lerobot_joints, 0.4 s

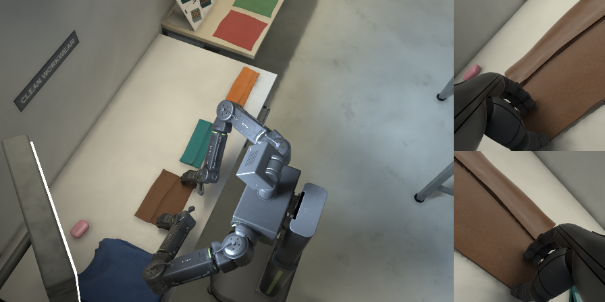R joints 80 32 -127 119 18 -72 116, 431 -98 820, 3 0 -100, 100 0 3, 35, tips 12 16 105, 18 63 105, 3 63 105, -11 64 102, -23 65 92. L joints 69 40 -113 119 15 -72 103, 435 112 821, 3 0 -100, -100 0 -3, 36, tips 13 -15 105, 18 -63 105, 3 -63 105, -11 -64 102, -23 -65 92. Torso joints 759. Base. Camera -8 613 2641, 17 -46 -87, -92 -39 3
{"right_j1.pos": 80.0, "right_j2.pos": 32.2, "right_j3.pos": -126.5, "right_j4.pos": 118.7, "right_j5.pos": 17.7, "right_j6.pos": -71.6, "right_j7.pos": 115.8, "right_grip.pos": 43, "right_thumb_x.pos": 12.1, "right_thumb_y.pos": 15.6, "right_thumb_z.pos": 105.0, "right_index_x.pos": 17.8, "right_index_y.pos": 63.0, "right_index_z.pos": 105.4, "right_middle_x.pos": 3.3, "right_middle_y.pos": 63.1, "right_middle_z.pos": 105.3, "right_ring_x.pos": -10.6, "right_ring_y.pos": 63.6, "right_ring_z.pos": 102.3, "right_little_x.pos": -23.1, "right_little_y.pos": 65.4, "right_little_z.pos": 91.8, "left_j1.pos": 69.0, "left_j2.pos": 40.3, "left_j3.pos": -112.9, "left_j4.pos": 119.1, "left_j5.pos": 14.7, "left_j6.pos": -72.5, "left_j7.pos": 103.2, "left_grip.pos": 44, "left_thumb_x.pos": 12.7, "left_thumb_y.pos": -15.1, "left_thumb_z.pos": 105.0, "left_index_x.pos": 17.9, "left_index_y.pos": -63.4, "left_index_z.pos": 105.2, "left_middle_x.pos": 3.1, "left_middle_y.pos": -63.1, "left_middle_z.pos": 105.4, "left_ring_x.pos": -10.9, "left_ring_y.pos": -64.0, "left_ring_z.pos": 101.8, "left_little_x.pos": -23.0, "left_little_y.pos": -65.3, "left_little_z.pos": 91.9, "t1.pos": 759.4, "forward.pos": 0.0, "left.pos": 0.0, "turn_left.pos": 0.0}

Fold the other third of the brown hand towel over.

{"right_j1.pos": 79.7, "right_j2.pos": 32.2, "right_j3.pos": -126.6, "right_j4.pos": 118.3, "right_j5.pos": 17.6, "right_j6.pos": -71.3, "right_j7.pos": 115.7, "right_grip.pos": 43, "right_thumb_x.pos": 12.3, "right_thumb_y.pos": 16.0, "right_thumb_z.pos": 105.0, "right_index_x.pos": 17.8, "right_index_y.pos": 62.6, "right_index_z.pos": 105.4, "right_middle_x.pos": 3.3, "right_middle_y.pos": 62.5, "right_middle_z.pos": 105.3, "right_ring_x.pos": -10.5, "right_ring_y.pos": 62.8, "right_ring_z.pos": 102.2, "right_little_x.pos": -23.1, "right_little_y.pos": 65.6, "right_little_z.pos": 91.8, "left_j1.pos": 68.6, "left_j2.pos": 40.2, "left_j3.pos": -113.0, "left_j4.pos": 118.7, "left_j5.pos": 14.4, "left_j6.pos": -72.3, "left_j7.pos": 103.3, "left_grip.pos": 44, "left_thumb_x.pos": 12.5, "left_thumb_y.pos": -14.6, "left_thumb_z.pos": 105.0, "left_index_x.pos": 17.8, "left_index_y.pos": -63.4, "left_index_z.pos": 105.2, "left_middle_x.pos": 3.2, "left_middle_y.pos": -62.7, "left_middle_z.pos": 105.3, "left_ring_x.pos": -10.9, "left_ring_y.pos": -64.0, "left_ring_z.pos": 101.8, "left_little_x.pos": -23.0, "left_little_y.pos": -65.7, "left_little_z.pos": 91.8, "t1.pos": 759.4, "forward.pos": 0.1, "left.pos": 0.0, "turn_left.pos": 0.0}
